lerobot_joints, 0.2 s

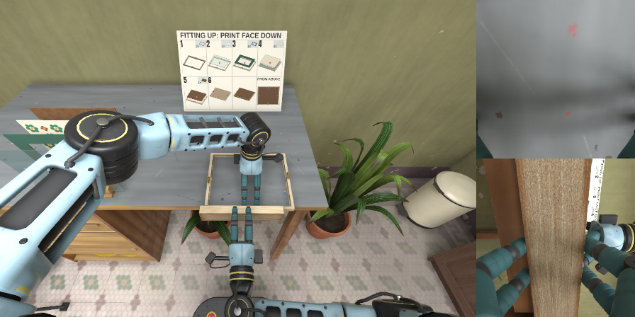R joints 8 19 -87 96 -81 -85 102, 362 -10 868, 100 -1 0, 0 0 100, 47, tips 18 -32 131, 19 32 130, -19 32 130, -19 -32 131. L joints 84 0 -110 64 -86 70 -116, 490 -37 863, 0 0 -100, -100 1 0, 112, tips 19 90 116, 19 -88 118, -19 -88 118, -19 90 116. Torso joints 737. Base. Head 0 51. Camera 127 1 1431, 62 0 -78, 0 -100 0
{"right_j1.pos": 8.3, "right_j2.pos": 18.9, "right_j3.pos": -86.7, "right_j4.pos": 96.2, "right_j5.pos": -81.3, "right_j6.pos": -85.4, "right_j7.pos": 102.0, "right_grip.pos": 42, "right_thumb_x.pos": 18.1, "right_thumb_y.pos": -32.0, "right_thumb_z.pos": 130.7, "right_index_x.pos": 18.6, "right_index_y.pos": 31.6, "right_index_z.pos": 130.3, "right_middle_x.pos": -18.6, "right_middle_y.pos": 31.7, "right_middle_z.pos": 130.5, "right_ring_x.pos": -18.6, "right_ring_y.pos": -31.8, "right_ring_z.pos": 130.7, "left_j1.pos": 84.1, "left_j2.pos": -0.2, "left_j3.pos": -109.7, "left_j4.pos": 64.0, "left_j5.pos": -86.5, "left_j6.pos": 69.7, "left_j7.pos": -115.8, "left_grip.pos": 100, "left_thumb_x.pos": 18.6, "left_thumb_y.pos": 90.1, "left_thumb_z.pos": 116.4, "left_index_x.pos": 18.6, "left_index_y.pos": -87.6, "left_index_z.pos": 118.0, "left_middle_x.pos": -18.6, "left_middle_y.pos": -87.7, "left_middle_z.pos": 118.0, "left_ring_x.pos": -18.6, "left_ring_y.pos": 90.0, "left_ring_z.pos": 116.2, "t1.pos": 737.0, "forward.pos": 0.0, "left.pos": 0.0, "turn_left.pos": 0.0, "pan.pos": -0.1, "tilt.pos": 51.5}

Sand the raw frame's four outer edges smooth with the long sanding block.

{"right_j1.pos": 8.4, "right_j2.pos": 25.3, "right_j3.pos": -85.9, "right_j4.pos": 100.8, "right_j5.pos": -80.8, "right_j6.pos": -84.4, "right_j7.pos": 103.8, "right_grip.pos": 29, "right_thumb_x.pos": 18.1, "right_thumb_y.pos": -9.9, "right_thumb_z.pos": 124.9, "right_index_x.pos": 19.6, "right_index_y.pos": -1.4, "right_index_z.pos": 118.3, "right_middle_x.pos": -17.6, "right_middle_y.pos": -2.4, "right_middle_z.pos": 118.4, "right_ring_x.pos": -19.6, "right_ring_y.pos": 3.5, "right_ring_z.pos": 117.7, "left_j1.pos": 83.8, "left_j2.pos": -0.1, "left_j3.pos": -110.5, "left_j4.pos": 65.1, "left_j5.pos": -87.5, "left_j6.pos": 68.5, "left_j7.pos": -114.2, "left_grip.pos": 100, "left_thumb_x.pos": 18.6, "left_thumb_y.pos": 114.1, "left_thumb_z.pos": 83.7, "left_index_x.pos": 18.6, "left_index_y.pos": -117.9, "left_index_z.pos": 71.5, "left_middle_x.pos": -18.6, "left_middle_y.pos": -118.0, "left_middle_z.pos": 71.6, "left_ring_x.pos": -18.6, "left_ring_y.pos": 117.5, "left_ring_z.pos": 72.3, "t1.pos": 736.5, "forward.pos": 0.0, "left.pos": -0.1, "turn_left.pos": 0.0, "pan.pos": -0.3, "tilt.pos": 51.3}
